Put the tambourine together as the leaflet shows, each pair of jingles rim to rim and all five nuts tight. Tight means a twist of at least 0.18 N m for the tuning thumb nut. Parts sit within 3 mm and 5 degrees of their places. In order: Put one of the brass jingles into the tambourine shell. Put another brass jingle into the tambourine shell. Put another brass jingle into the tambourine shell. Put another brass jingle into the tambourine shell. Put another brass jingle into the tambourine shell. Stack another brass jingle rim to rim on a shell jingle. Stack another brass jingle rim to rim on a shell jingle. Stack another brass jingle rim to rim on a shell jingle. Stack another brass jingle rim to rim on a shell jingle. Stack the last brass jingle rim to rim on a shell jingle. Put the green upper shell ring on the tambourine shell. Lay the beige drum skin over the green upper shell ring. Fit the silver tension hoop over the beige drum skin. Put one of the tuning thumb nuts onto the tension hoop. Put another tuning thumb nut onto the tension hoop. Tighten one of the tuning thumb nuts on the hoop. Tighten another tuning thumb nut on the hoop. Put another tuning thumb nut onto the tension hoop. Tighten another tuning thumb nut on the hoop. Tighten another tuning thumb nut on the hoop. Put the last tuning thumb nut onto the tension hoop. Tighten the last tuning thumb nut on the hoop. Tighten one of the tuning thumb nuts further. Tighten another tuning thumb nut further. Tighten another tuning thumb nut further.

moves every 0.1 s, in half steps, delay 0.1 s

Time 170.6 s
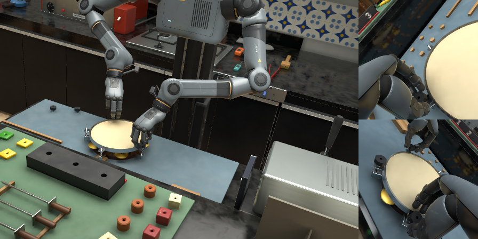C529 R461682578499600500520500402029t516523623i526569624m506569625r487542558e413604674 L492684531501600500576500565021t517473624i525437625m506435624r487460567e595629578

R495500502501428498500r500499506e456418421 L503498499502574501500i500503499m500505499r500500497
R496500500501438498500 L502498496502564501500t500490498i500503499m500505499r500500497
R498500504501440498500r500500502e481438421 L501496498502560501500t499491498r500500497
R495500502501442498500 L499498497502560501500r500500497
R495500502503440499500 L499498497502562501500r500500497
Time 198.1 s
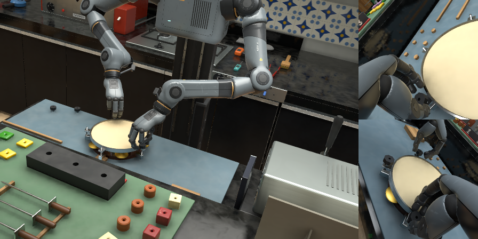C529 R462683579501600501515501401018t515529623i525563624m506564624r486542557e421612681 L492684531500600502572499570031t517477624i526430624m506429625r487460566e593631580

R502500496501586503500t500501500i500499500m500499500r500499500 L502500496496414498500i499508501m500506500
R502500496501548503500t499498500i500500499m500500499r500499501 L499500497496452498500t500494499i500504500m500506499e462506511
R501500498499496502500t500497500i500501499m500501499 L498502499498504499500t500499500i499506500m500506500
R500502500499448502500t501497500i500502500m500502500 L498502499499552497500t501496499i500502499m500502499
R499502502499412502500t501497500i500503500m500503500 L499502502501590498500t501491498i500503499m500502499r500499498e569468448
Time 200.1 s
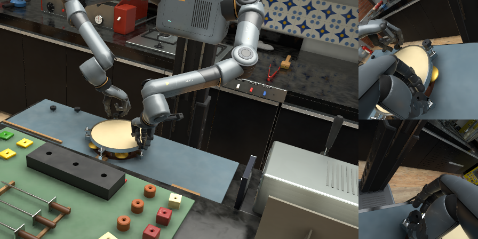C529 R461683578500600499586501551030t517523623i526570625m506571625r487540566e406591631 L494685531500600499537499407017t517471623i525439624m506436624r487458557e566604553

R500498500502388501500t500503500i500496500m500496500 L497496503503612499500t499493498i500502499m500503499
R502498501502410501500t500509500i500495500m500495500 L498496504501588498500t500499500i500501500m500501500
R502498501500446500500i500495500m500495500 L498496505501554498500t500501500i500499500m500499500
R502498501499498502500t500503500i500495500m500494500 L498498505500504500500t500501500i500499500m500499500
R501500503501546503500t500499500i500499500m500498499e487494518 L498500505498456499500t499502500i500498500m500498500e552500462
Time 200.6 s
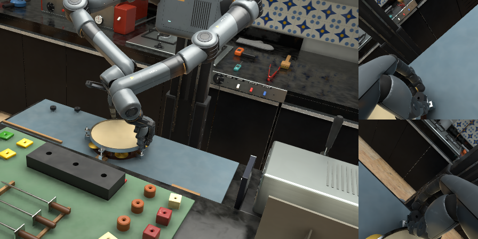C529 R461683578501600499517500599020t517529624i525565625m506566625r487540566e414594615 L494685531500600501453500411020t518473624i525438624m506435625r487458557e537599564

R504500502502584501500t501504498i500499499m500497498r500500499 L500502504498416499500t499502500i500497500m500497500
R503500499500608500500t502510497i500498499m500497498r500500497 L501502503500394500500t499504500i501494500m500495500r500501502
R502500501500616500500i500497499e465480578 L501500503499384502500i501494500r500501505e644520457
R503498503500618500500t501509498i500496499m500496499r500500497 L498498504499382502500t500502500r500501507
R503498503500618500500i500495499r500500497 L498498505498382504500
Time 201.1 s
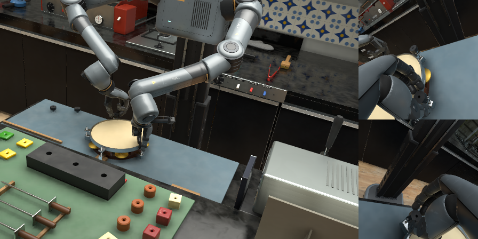C529 R461683578499600500582500558018t517530623i525565624m506565624r487540564e407591628 L493685531502600499529499404029t517477624i525432624m506431625r487459559e562601553

R504498502500614500500r500500497 L498500504498388504500r500501505e622508502
R502500501500598500500r500500497 L499500502500404504500
R502500501498582499500 L497502501501418503500t500499500e571522523
R503500499498576499500r500501497e499504565 L496502498499424502500e558544537
R504500500498572499500e511536584 L495502496497426503500
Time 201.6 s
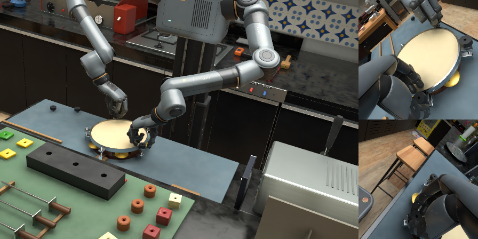C529 R461683579499600501594501465018t516530623i525564624m506564624r487540560e402584647 L493685531501600501595499470031t517478624i526430624m506430625r487460566e591605554

R504498500498568499500 L496500498497430503500
R507500499497568501500r500501499 L498500499497430501500
R508500497499580502500e561598604 L496502498497420501500e504580574
R506498496499594502500 L497500497497408501500
R503498497497604501500 L502500496496396500500
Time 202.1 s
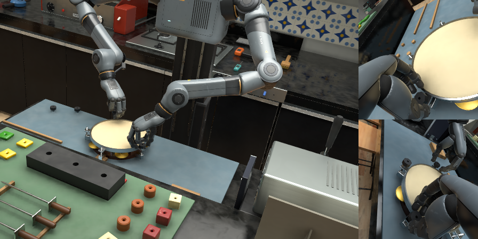C529 R462683579500600501550501413018t516529623i525563624m506563624r487542557e410600671 L492685531500600501592499539030t517477624i526430624m506430625r487460566e598620568

R502498496497612503500 L502500495496388500500
R502498496498606504500t502505499i500499500m500499500 L502500495496396500500t500494500i500504500m500505500
R502498496499584502500t501500500i500499500m500499500e618572511 L502500496496418498500i499509500e433528542
R502498496499554502500t500498500i500501500m500501500 L501502498497446497500t500495500i500504500m500505500
R501500498501524503500t500497500m500501499 L499502497499476497500t500500499i500504500m500505500
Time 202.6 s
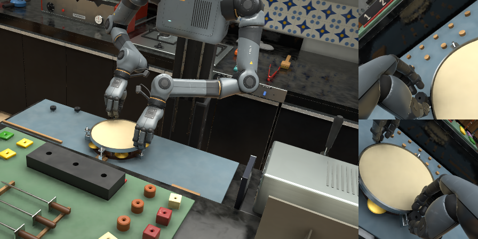C529 R462683579501600500459500409018t516529623i525564625m506564625r487542557e445628687 L493684530499600501524499597023t517473624i525434624m506433625r487460566e583636587

R501502498t500497500i500503500m500502500 Lt501496499i500499500m500501500
Rt500497500i500503500m500503500 Lt501492498i500502500m500502499r500499499
R500500500500500500500t500496500i500504500m500504500 Lt501490498i500502499r500500497
Rt500498500i500503500r500499502 L498500499498500499500t501493499
Rt501499500i500503500m500502500r500499505 L499500497t501492499m500502499r500500497
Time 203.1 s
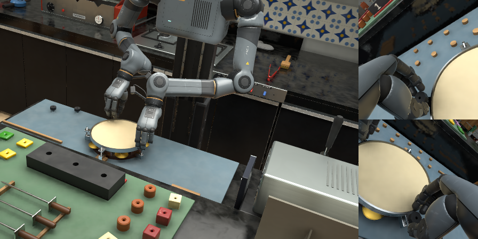C529 R462683579500600500450500413026t515524623i525567624m506568624r487542557e449631687 L493685530500600501513499599020t516473623i525437624m506436624r487460565e580637588

R500502500500490500500m500502500r500498506 L499500497500510500500t502487497i500504499m500505498r500500497
R500504500500468500500r500499506 L498502499500534500500t503478493i499508498m500509496r500500497
R499506502500438500500i500501500r500500505 L498502499501562498500t504472489i499511496m500512494r500500497
R499504502501408498500e368418482 L497502501501592498500r500500497e570462446
R498502499501392498500 L497502503502608501500t503473490i499512496m500513495r500499498
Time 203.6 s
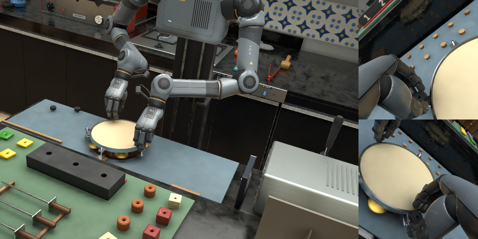C529 R462684579499600500473500404030t516523623i526570624m506571624r487540565e440626687 L493685531501600500537500593017t517470623i525438624m506437624r487460560e586635585

R498500499499394497500 L497502503502608501500r500499498
R496500500500402496500 L497502503503600499500
R493500501502414496500 L498502504503588499500
R488500501501426498500 L498502504504576502500t503474491i499510497m500512495r500499499
R490498502501432498500 L498502504504570502500
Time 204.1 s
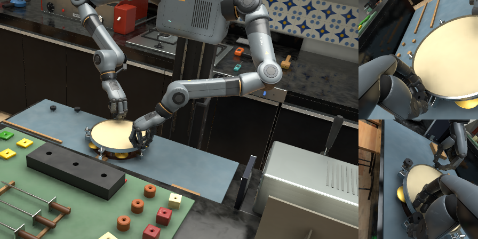C529 R463684579499600500563501422031t516523623i526570624m506571624r487541566e407596666 L493685531501600499597499525016t516470623i525439624m506437624r487459557e598617565

R493498501501432498500 L500502504503572499500t503475491m500511495r500499499
R496498500501428498500 L500502504503574499500t503476492i499509497m500511496
R498498499501426498500 L499502506503574499500t503477492
R502498501501418498500 L499502506503582499500m500510496
R502498501501400498500 L499500506503602499500t503478493i499508498
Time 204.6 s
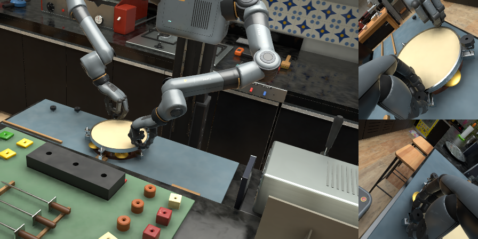C529 R461684579499600499597501477031t516523623i526570624m506571624r487541566e402585646 L493685531500600499591499458017t516471623i525439624m506437624r486458556e589605553

R501498498503386499500 L500500504503614499500
R499498497503380499500 L501500503503618499500
R499498497503380499500 L501500503503620499500
R501498498500382500500e538514416 L501500503501618498500t502479493m500509496
R502498501500394500500t500504500i500496500m500496500 L501500503499606497500t501488497i500505498m500505498
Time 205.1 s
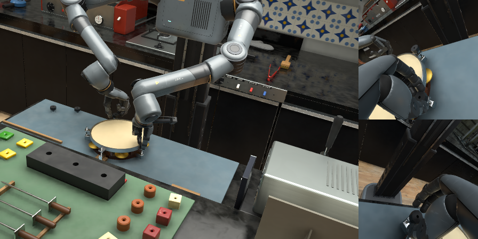C529 R461684578501600500561500579031t516523623i526570624m506571624r487541566e411594621 L493685531499600500499500400017t517471623i525438624m506437624r486458556e549600557

R500498500501418503500t500509500i499491500m500490500 L501498503500582496500t500499500i500501500m500501500
R500498500501456503500t501505500i500498500m500498500 L501500503500544496500t500501500i500499500m500499500
R502498501501506503500t502513497i500494498m500495498r500500498 L501504503499494497500t500501500i500498500m500498500e504500500
R504500502501552503500t502523492i499491496m500491495r500500497 L501506503498448499500t499501500i500498500m500497500e562506455
R504500502500588500500t503525491i499490497m500490496 L503504503500412500500t499502500i500497500m500497500
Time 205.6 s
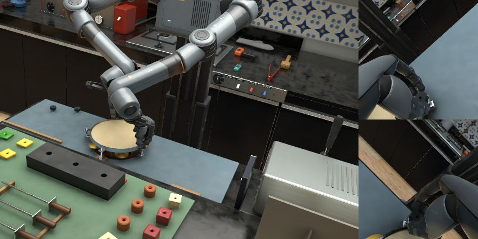C529 R461684578500600500522500598020t517529623i525565624m506566624r487541566e414595615 L493685531500600500457500410021t517474624i525437624m506436624r486458556e537599564

R503500503500608500500t503525491i499490497m500488496r500500497e465484568 L501502503499392502500t500504499i501493500m500495500r500501503
R505500504500614500500i499490497r500500497 L500500504499384502500r500501505
R505500504500616500500i499489497m500487495 L500498504499384502500t501502500m500496501r500501505
R505500504500616500500t503522491i499490497r500500497 L498498504499384502500r500501506
R505502504500608500500e479466576 L497500501499390502500r500501505
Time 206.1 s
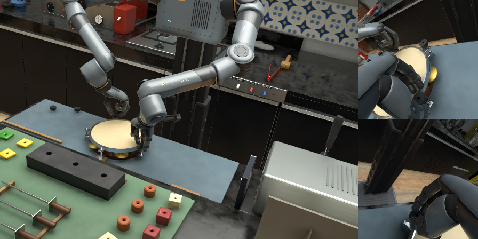C529 R461683578499600500597501526006t517538621i525561623m506562624r487541561e404589639 L493686531501600499560499420032t517478623i526430624m506430624r487459561e577605552

R503508503500594500500t503518493i499489496m500488495r500501497 L498502499499404502500t500499500r500501504e594516516
R504510502501584498500 L499504497499416502500e574528526
R503510499501578498500r500501498e501508562 L497504497498422504500r500500501e559542540
R503510499499570497500e511536573 L496500494498426504500
R504510502499568497500t503514495i499492498r500501499e521554580 L496500494497430501500m500503499
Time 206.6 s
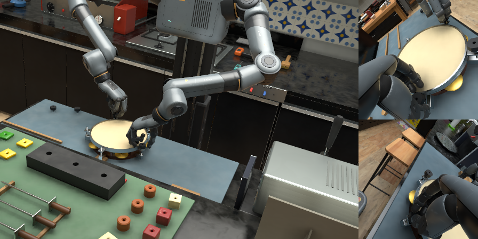C529 R461683579499600500587501451002t516541620i525559623m506560623r487542557e402585652 L493686532501600500599499484033t517477624i526429624m506427625r487460566e594610558

R504508502501568498500t503512496m500492497e534570585 L498500490497430501500e517558556
R505510502502570501500t502506498i500495499m500493498e549584590 L502500486497428501500m500505499
R502500496500500500500t501500501m500496500 L502502496500500500500m500505499
Lm500502500
Rm500499500
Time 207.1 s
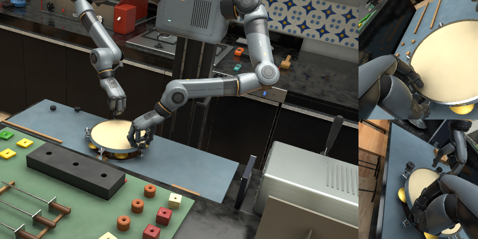C529 R462682579501600500563499422000t517549618i524554623m506553621r486543556e406593665 L491685534500600501597500523031t517477624i526429624m506430624r487460566e598618566

Rt501501500 Lm500499500
hold
Rt500487504i500506502m500506503r500499502 Lt500501500i500499500m500497501
R500502500t500487505r500498507 L498500499t500504500i500497500m500494501
R500498500t500488504i500505502m500506502 L499498497m500493501
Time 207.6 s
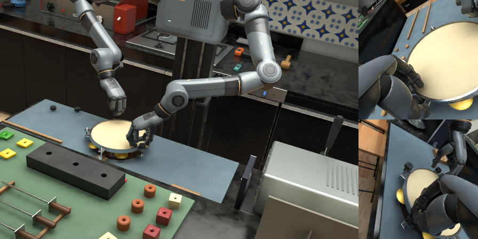C529 R462682578501600499563499423000t516546620i524555623m506554622r486542557e405593664 L491685534500600501597500523031t517477624i526429624m506430624r487460566e598619566

R500496500t500486502i501509501m500510501r500499506 L499494497t500502500m500493501
R497492501t500480501i501512501m500513501r500500505 L498488499
R497488501t500483500i501512500m500512500r500500503 L499480502m500500499
R500488500t500492500m500507500 L499474502m500503499
R503492499t500499500 L502480501
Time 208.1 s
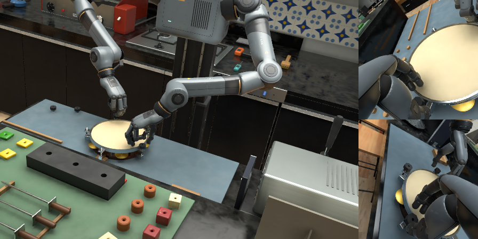C529 R462680578501600500563499423031t517522624i526569625m506570625r487540566e405591665 L491683533500600502597500523039t517480624i526426624m506423625r487460566e598618565

L503492499m500502500
hold
hold
hold
L500500500
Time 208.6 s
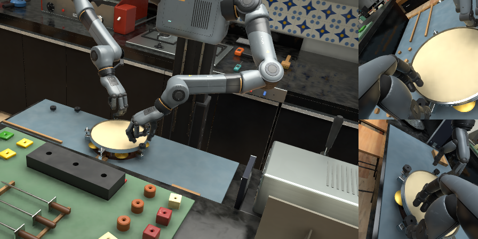C529 R462679578501600500563499423036t517520624i526573625m506573624r487540566e405591665 L491680533500600502597499523038t517480624i526426624m506426624r487460566e599617565

R497498503500502500500
R483494510500512500500
R466490518500524500500
R451494526502540501500
R440498532502552501500
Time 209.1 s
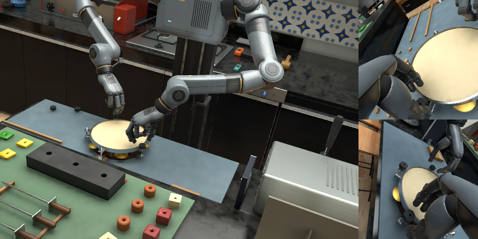C529 R457677580501600500552499415036t517521624i526573625m506573624r487540566e406588673 L492680533500600502597499523038t517480624i526426624m506426624r487460566e599617565

R436500535500556500500
R436500535499558502500
R437502533501558503500
R435502532501558503500
R432502533501558503500
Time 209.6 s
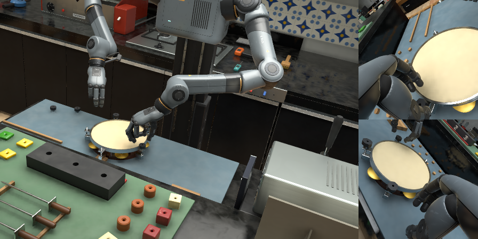C529 R441677589501600500507500400036t517521624i526573625m506573624r487540566e414590690 L491680533500600502597499522038t517480624i526426624m506426624r487460566e599617565

R434506534501558503500
R437512533501558503500
R440522530502558501500
R452538524502558501500
R465550519501552503500
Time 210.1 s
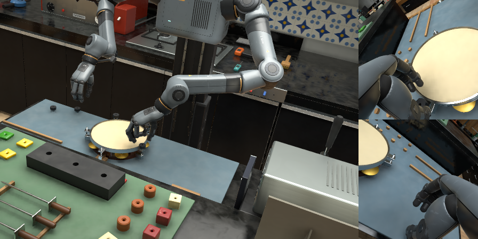C529 R423679598501600500454500411036t517521624i526573625m506573624r487540566e430600704 L491680533500600502597499522038t517480624i526426624m506426624r487460566e599617565

R477548512501538503500
R488536508500524500500
R495520502500512500500
hold
hold
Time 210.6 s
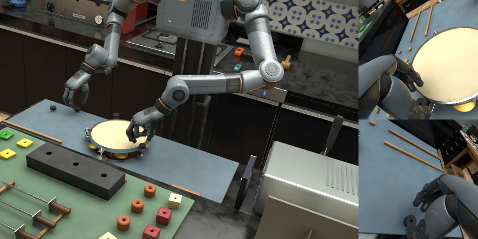C529 R417689601501600500429500430036t517521624i526573625m506573624r487540566e442613704 L491680533500600502597499522038t517480624i526426624m506426624r487460566e599617565

hold
R499508502500490500500 L501492513500508500500t500501500i500499500m500499500
R500518504500482500500 L503486528500518500500
R500522504500484500500 L505490542500532500500
R499520502500492500500t500504500i500498500m500497500 L508498556500546500500
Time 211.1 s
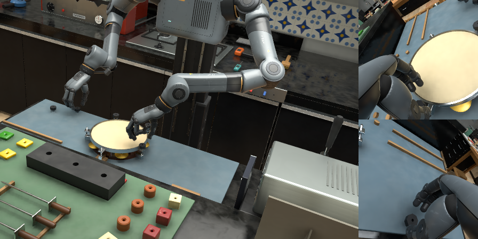C529 R417692601500600500434500425036t517521624i526573625m506573624r487540566e441612704 L492679536500600502599500516039t517481624i526426624m506425624r487460566e600616564

R500512500t500509500i499492500m500492500 L507498562500554500500
R503506499t500503500i500497500m500497500 L508500561500556500500
Rt500505499i500498499m500498499r500500499 L508500561502556501500
R500502500t500501500i500498500m500498500r500500501 L507500562502556501500
Rt500503500i500496500m500496500 L507502562500556500500
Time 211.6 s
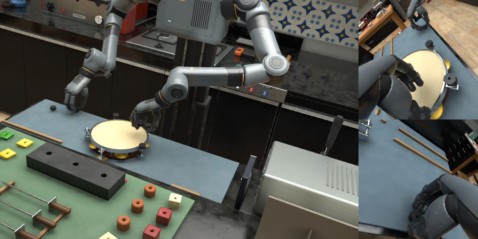C529 R417695602500600500436500423025t517526623i525568624m506568624r487541566e441613704 L493678552500600500595500468039t517481624i526426624m506425624r487460566e600609559

R500502500t500503500r500500501 L506502560500554500500
R500502500t500501500i500496500m500501500 L505506548501542498500
R500500500t500502500i500500499m500499500r500500499 L504510535501526498500
R500484500t501506499i500499500m500497499r500500497e489486504 L503508519503512499500
R500462500t501507498 L500502504502504501500
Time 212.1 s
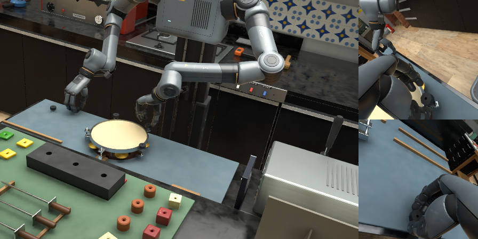C529 R417695602500600500436500423021t517528624i525564624m506566625r487540567e441613704 L495680566500600500573500432039t517481624i526426624m506425624r487460566e596608557

R500436500t500505499i500498500r500500497 L500500500
R502420495t500505499i500497499m500496499r500500497
R515430467r500500497
R528452433500498500500t500507498i500497499m500496498r500500497e465522456
R534476410r500500497e466548430
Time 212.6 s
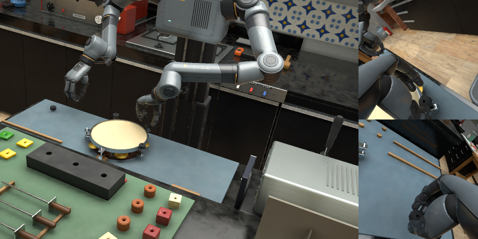C529 R418679599500600500436500423019t517529624i525564624m506565625r487541562e436606705 L495680567500600500572500431039t517481624i526426624m506425624r487460566e595608557

R536492404500496500500t501509497i500497499m500496498e475556419
R530500424500480500500t501508498r500501497
R520500450500460500500t501509498i500496499m500494499
R515500472500446500500
R507500484498440499500r500501499
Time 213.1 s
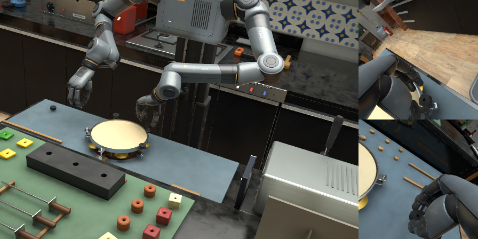C529 R427676576500600501454500411018t517530623i525564624m506565625r487541557e424612687 L495680567500600501572501431039t517481624i526426624m506425624r487460566e595608557

R505500485499438497500
R508500482499436497500
R511500476499436497500
R508500477499436497500
R506498481499436497500
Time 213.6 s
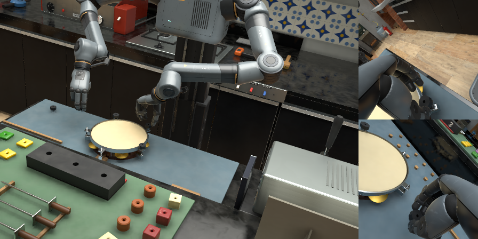C529 R430676571500600501512501401018t517530623i525564624m506565625r486542557e408593675 L495680567500600500572500431039t517481624i526426624m506425624r487460566e595608557

R506498483500436500500
R504498482500438500500
R503498479499438497500
R507498479499436497500
R512498479499436497500
